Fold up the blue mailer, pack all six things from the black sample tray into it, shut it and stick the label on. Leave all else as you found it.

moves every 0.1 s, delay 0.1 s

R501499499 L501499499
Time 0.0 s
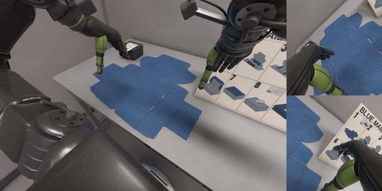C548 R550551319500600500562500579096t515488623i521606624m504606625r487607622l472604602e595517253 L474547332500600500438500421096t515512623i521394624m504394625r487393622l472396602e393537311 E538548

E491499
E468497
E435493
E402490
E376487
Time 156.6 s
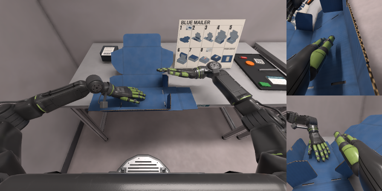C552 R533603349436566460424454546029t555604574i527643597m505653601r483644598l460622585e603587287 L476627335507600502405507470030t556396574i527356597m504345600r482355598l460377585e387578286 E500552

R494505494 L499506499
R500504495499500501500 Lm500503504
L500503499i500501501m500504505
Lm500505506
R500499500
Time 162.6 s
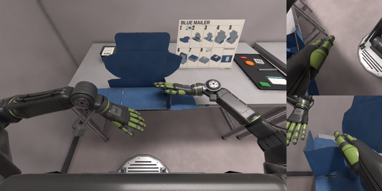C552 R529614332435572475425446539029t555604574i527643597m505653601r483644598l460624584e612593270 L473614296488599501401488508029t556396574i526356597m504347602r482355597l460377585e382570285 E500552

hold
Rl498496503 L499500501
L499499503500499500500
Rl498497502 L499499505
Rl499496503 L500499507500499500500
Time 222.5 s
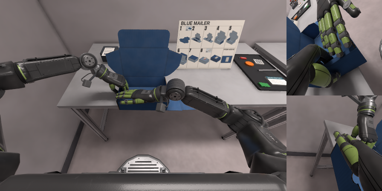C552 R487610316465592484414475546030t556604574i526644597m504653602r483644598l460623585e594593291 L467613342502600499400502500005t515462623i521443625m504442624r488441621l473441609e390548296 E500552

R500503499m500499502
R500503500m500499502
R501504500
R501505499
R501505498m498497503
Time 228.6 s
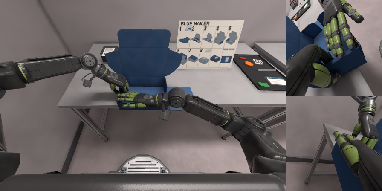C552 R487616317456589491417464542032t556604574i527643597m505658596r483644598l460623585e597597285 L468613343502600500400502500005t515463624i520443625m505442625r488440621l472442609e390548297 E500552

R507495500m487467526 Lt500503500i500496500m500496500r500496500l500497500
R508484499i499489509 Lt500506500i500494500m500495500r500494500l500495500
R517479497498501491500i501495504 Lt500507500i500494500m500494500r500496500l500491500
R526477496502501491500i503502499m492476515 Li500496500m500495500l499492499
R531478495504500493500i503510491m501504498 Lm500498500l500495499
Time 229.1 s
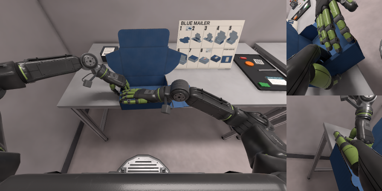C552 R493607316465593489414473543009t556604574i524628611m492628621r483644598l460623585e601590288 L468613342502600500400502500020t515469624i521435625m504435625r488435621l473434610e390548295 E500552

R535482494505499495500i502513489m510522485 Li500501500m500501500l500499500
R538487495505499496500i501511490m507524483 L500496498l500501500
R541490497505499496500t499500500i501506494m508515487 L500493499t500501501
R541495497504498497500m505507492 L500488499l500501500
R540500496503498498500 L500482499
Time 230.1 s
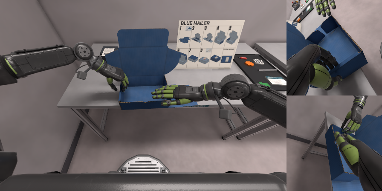C552 R533600313477597503409477535030t555604574i527643597m504654602r483644598l460623585e627569260 L467601342501600500400501499022t515472625i521435625m504435625r488435621l473432609e388543294 E500552

R541504497503498497500 L501488498500495505500
R540504497503498497500 L501490496499494505500
R537504495 L502491496499494505500
R536508491501500499500 L502492496500494506500
R537512488 L502493495500494505500
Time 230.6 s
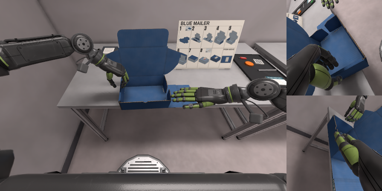C552 R555603312480598506407479531029t555604574i527643597m504654602r483644598l460623585e632553244 L468594341493600499401493490022t515472625i521435625m504435625r488435621l473432609e390536295 E500552

R538515486 L502494495500496504500
R538517486 L501496496500498503500
R535518487
R532519489 L500499499
R531521491
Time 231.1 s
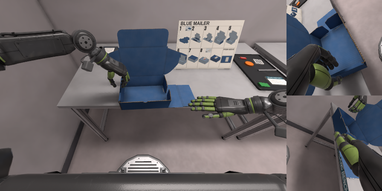C552 R576611305480598507407479531029t555604574i527643597m504654602r483644598l460623585e631539233 L469592340486599498402486484022t515472625i521435625m504435625r488435621l473432609e391532295 E500552

R530522493
R528525495
R523528496
R517531498
R512532500
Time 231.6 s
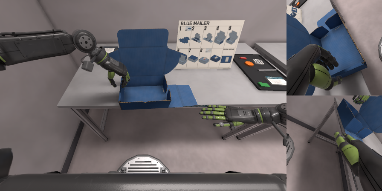C552 R592625302480598507407479531029t555604574i527643597m504654602r483644598l460623585e631541234 L469592340486599498402486484022t515472625i521435625m504435625r488435621l473432609e392532295 E500552

R506526501
R502517501
R500507500
R500501500
hold
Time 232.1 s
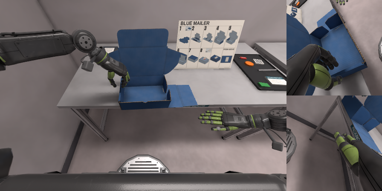C552 R596637302480598507407479531029t555604574i527643597m504654602r483644598l460623585e632548238 L469592340486599498402486484022t515472625i521435625m504435625r488435621l473432609e391532295 E500552

hold
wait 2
R498498499 L498499499
L497499498
hold
hold
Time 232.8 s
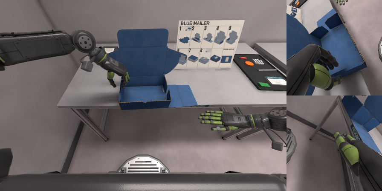C552 R596637303480598507407479531029t555604574i527643597m504654602r483644598l460623585e632548238 L468592339486599498402486484022t515472625i521435625m504435625r488435621l473432609e391532295 E500552

hold
Lt501500500i500499500
Lt518494499i501490501m499493503r500498501
Lt541475490i503458497m499475505r499485502l498495500
Lt549456475i505437484m499443498r497462501l495484499
Lt532444460i505441475m501431484r496437487l489460488
Lt502446457i503462474m501442474r496439475l489454479
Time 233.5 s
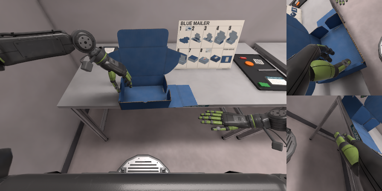C552 R596637303480598507407479531029t555604574i527643597m504654602r483644598l460623585e632548238 L468592339486599498402486484038t564441610i524383618m503393629r486408624l469421609e391532295 E500552

Lt492467472r498461476l493465479
Lt488483486m500488488r499485487
Lt493495498m500495494r500495495l500495494
L500500499500499500500t495497500i500499499m500497497
L502502499500499501500
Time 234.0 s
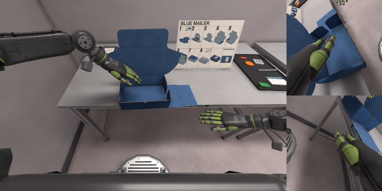C552 R596637303480598507407479531029t555604574i527643597m504654602r483644598l460623585e632548238 L468592339486599498402486484029t557397574i526357597m504348603r483356599l460378586e391532295 E500552

L505505499499500502500
L507509499499500503500t501500500
L509512498500499504500t501500500e513495509
L510515498500498505500
L510517498499499505500t501500500
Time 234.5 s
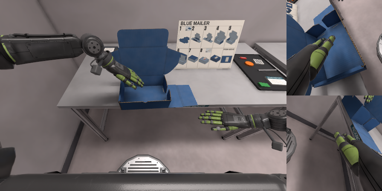C552 R596637303480598507407479531029t555604574i527643597m504654602r483644598l460623585e632548238 L472597339481598496404480482030t557396574i527356597m504347602r483356598l460378585e395531298 E500552

L507519498499499504500t499500500
L505519500500499503500
L504520500500500502500t497499500
L503521499500500501500t498499500e509506507
L502521499500500501500t498499500
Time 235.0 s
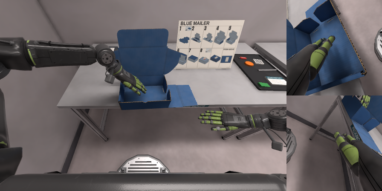C552 R595637303480598507407479531029t555604574i527643597m504654602r483644598l460623585e632548238 L476608339474596495405473481030t555396574i527356597m504347602r483356598l460378585e402533303 E500552

L501519498t501500500
L500517499
L499516499
L499513499500500500500t501501500
L498509500
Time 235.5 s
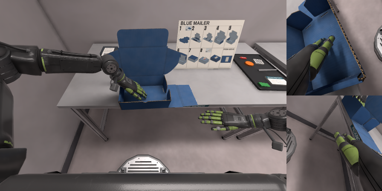C552 R595637303480598507407479531029t555604574i527643597m504654602r483644598l460623585e632548238 L476618339473596494406473481030t556396574i527356597m504346602r483356598l460378585e404537305 E500552

L498506499t499500500
hold
R499499500 Lm499503504
Lm500504504
Lm500504505
hold
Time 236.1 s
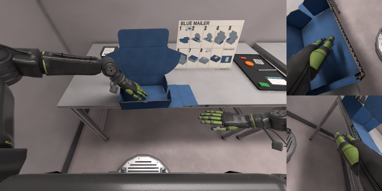C552 R595637303480598507407479531029t555604574i527643597m504654602r483644598l460623585e632548238 L476620339475597495405475481031t555396574i527356597m505345600r483356598l460378585e404539306 E500552

Lm499504505
L498502497499501503500m499505506
L497501496
L496501495499502503500
L495501493499503503500m502505506
L495501491499504502500m503507507
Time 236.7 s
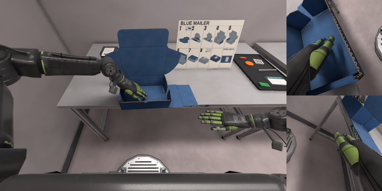C552 R595637303480598507407479531029t555604574i527643597m504654602r483644598l460623585e632548238 L476619338475597496405474483031t555396574i527356597m501344599r483356598l460378585e403539305 E500552

L495501490499504502500m504507507e500496499
L495502490499503502500
L495502491499503502500m503506507
L496502493499503503500m504507507
L496502494
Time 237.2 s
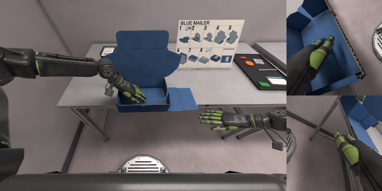C552 R595636303480598507407479531029t555604574i527643597m504654602r483644598l460623585e632548238 L474619335475597498404475488030t555396574i527356597m503346601r483356598l460378585e401537304 E500552

Lm504506507
Lm504506507
hold
hold
R498502501500499500500 L498505497m505507507
R497506502 L498507498
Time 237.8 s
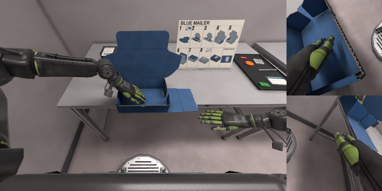C552 R595637303480598507407479531029t555604574i527643597m504654602r483644598l460623585e632548238 L474619334475597498404475488030t555396574i527356597m504346601r483356598l460378585e401537303 E500552

R497509505500499500500 L498509498m505507508
R496510507500498500500 L498509497
R492508509 L498509497
R489504510 Lm503508509
R487501510 Lm503508508
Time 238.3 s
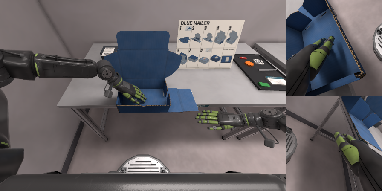C552 R593641306480598506407479529029t555604574i527643597m504654602r483644598l460623585e632554242 L475620335477597499403477488030t555396574i527356597m506345601r483356598l460378585e400539303 E500552

R486499510
R489499507 Lm502508508
R493500504 Lm502508509
R497499502 Lm501509509
R499499501 Lm501509510
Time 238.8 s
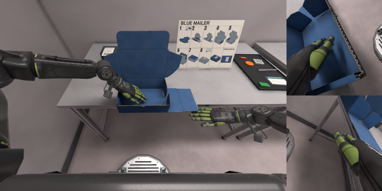C552 R588642310480598506407479529029t555604574i527643597m504654602r483644598l460623585e632557244 L475620335478597499403478488030t555396574i527356597m505346601r483356598l460378585e400539303 E500552

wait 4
R500500500
hold
R500500501 Lm501509509
hold
hold
